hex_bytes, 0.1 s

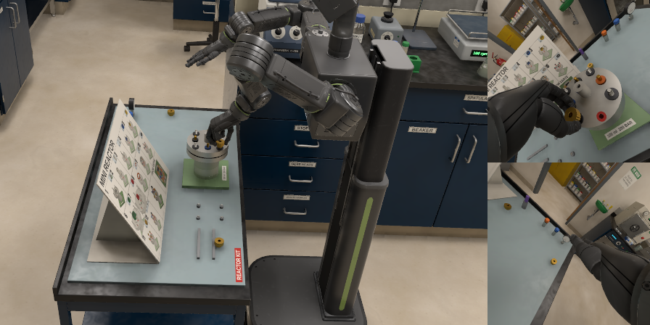R -41 938 1904, 0 100 1, -100 0 -5, 24, tips 46 87 62, 23 120 82, 4 126 89, -15 122 82, -33 103 72. L 6 975 1497, 1 100 0, 100 -1 9, 19, tips 13 -21 104, 20 -52 105, 5 -53 105, -8 -34 48, -18 -34 44. Base. Camera 1146, 5 57 82, 100 -8 0

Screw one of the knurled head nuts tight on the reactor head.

800800800800800800B5880080080080080080080080D7F6800800800800800800800800800813803A72F0F800800800800800800800800800800800800800800800800800800
